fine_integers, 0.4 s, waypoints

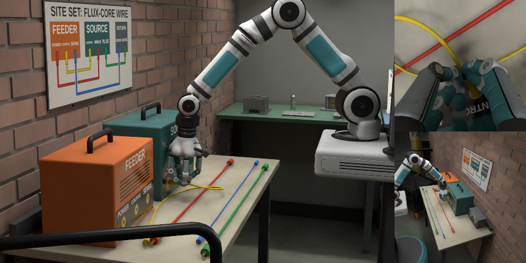R 578 133 857, 7 -1 -100, 99 7 7, 9, tips 0 -10 146, 17 -5 145, 16 5 141, -8 7 152, -2 -1 149. Base. Camera 59 1761 1359, 27 -94 -20, -96 -28 1
57848,13335,85686,20993,22562,646,918,0,-1027,14562,1654,-501,14502,1632,522,14122,-759,705,15162,-211,-118,14860,0,0,0

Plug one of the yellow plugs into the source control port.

58916,13442,85940,20971,22431,877,2361,0,1412,12792,-1488,475,12017,-266,-673,12523,2213,-3007,11388,3589,1190,11559,36,1,-4
